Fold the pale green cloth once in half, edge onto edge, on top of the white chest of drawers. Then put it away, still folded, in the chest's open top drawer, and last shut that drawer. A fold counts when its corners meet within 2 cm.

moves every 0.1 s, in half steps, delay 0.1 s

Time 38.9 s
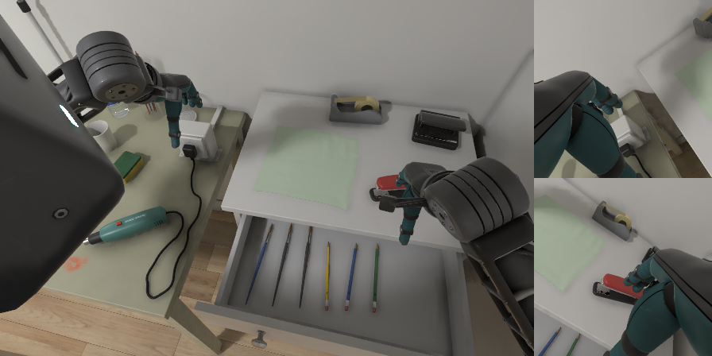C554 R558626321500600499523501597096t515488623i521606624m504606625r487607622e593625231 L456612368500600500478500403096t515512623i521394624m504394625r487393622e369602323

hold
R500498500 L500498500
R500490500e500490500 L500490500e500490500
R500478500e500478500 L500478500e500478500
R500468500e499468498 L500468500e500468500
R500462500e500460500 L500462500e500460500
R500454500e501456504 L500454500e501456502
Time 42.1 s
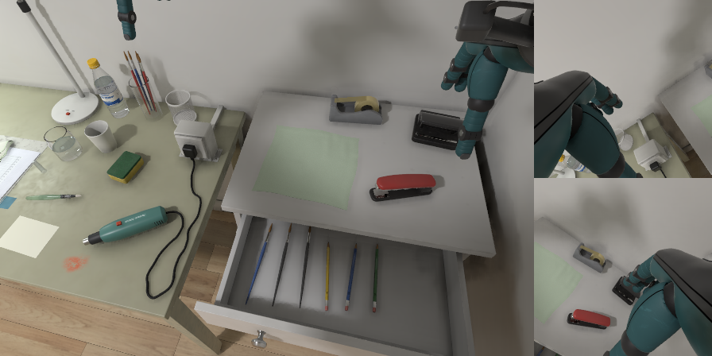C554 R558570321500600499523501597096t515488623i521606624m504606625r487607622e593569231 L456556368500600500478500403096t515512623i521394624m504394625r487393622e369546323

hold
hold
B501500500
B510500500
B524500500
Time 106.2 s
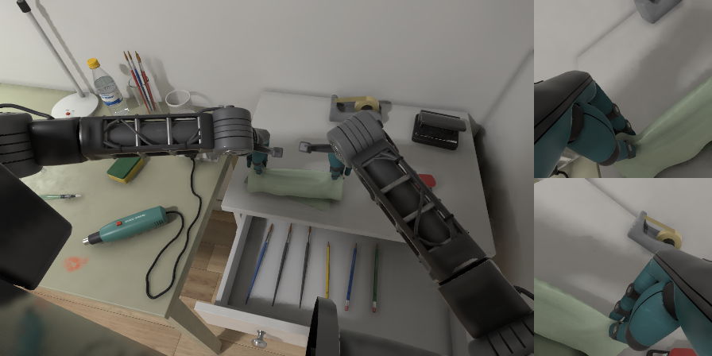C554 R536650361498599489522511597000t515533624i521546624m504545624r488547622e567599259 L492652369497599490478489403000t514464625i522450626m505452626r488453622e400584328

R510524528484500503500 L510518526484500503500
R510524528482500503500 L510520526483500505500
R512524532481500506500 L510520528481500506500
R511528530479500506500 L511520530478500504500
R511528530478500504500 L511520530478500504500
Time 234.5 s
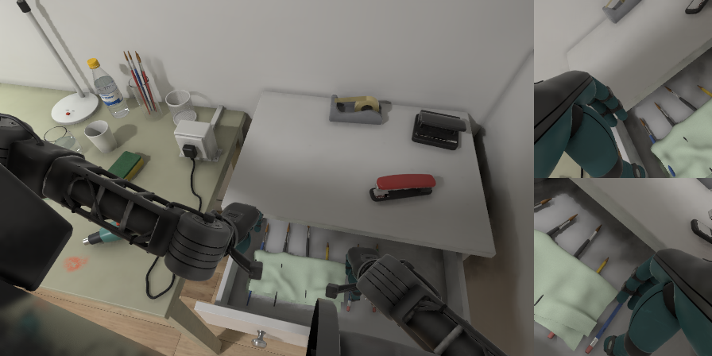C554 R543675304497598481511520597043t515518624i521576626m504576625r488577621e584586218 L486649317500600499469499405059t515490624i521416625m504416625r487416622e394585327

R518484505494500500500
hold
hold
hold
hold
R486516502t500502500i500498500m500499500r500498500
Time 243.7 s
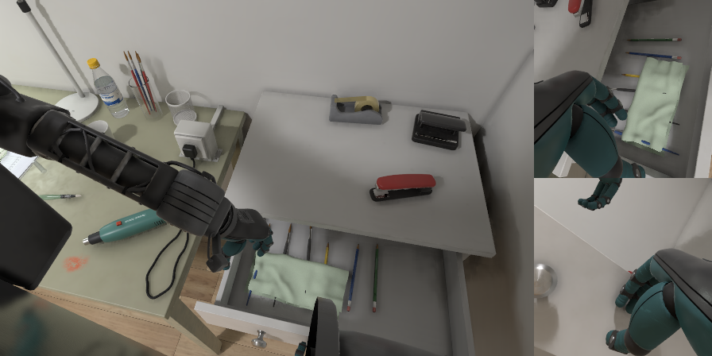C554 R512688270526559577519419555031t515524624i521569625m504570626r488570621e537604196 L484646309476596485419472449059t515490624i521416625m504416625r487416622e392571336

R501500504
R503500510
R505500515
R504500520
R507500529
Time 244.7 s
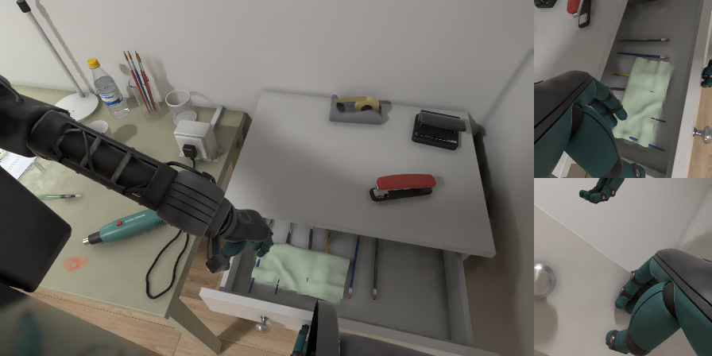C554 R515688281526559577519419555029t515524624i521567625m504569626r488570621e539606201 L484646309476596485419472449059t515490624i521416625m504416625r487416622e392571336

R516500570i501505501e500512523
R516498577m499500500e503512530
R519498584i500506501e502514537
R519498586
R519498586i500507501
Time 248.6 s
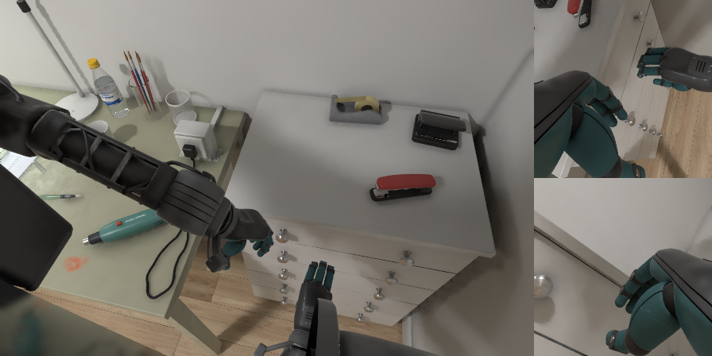C554 R522684311526559577519419555030t515524624i521569626m504570625r488570621e541610211 L484646309476596485419472449059t515490624i521416625m504416625r487416622e392571336

done
